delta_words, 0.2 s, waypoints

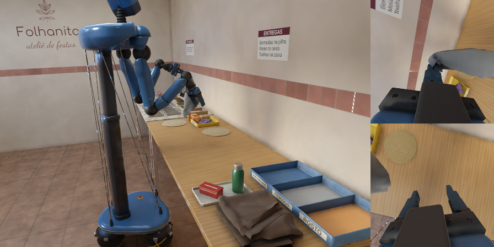R 87 388 1846, 39 90 20, 63 -10 -77, 70. L 6 194 2078, 93 37 4, -36 92 -16, 2. Base. Camera 720, -1 28 96, 100 4 0

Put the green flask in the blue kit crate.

R right 1 up 1 L near 1 close 2 B482404482
